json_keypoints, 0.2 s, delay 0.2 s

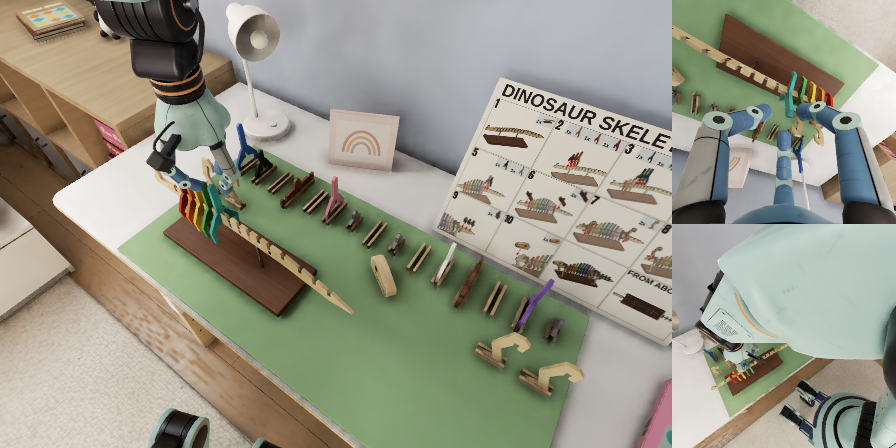R 410 46 200, 2 0 -100, 37 93 1, 33, tips 0 -25 146, 21 12 146, -21 12 146. Base. Camera 69 -253 600, 60 18 -78, 29 -96 0
{"arm": {"points": [407.7, 45.5, 320.0, 400.4, 21.3, 199.7, 419.8, 70.7, 200.3], "thumb": [0.0, -24.8, 146.3], "index": [21.3, 12.0, 146.2], "middle": [-21.0, 12.1, 146.3]}, "base": [0.0, 0.0, 0.000]}

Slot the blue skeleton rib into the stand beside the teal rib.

{"arm": {"points": [485.9, 69.9, 329.1, 478.0, 44.8, 209.0, 496.5, 95.2, 209.2], "thumb": [0.0, -25.3, 146.3], "index": [21.4, 12.1, 146.2], "middle": [-21.2, 12.0, 146.3]}, "base": [0.0, -0.1, 0.000]}
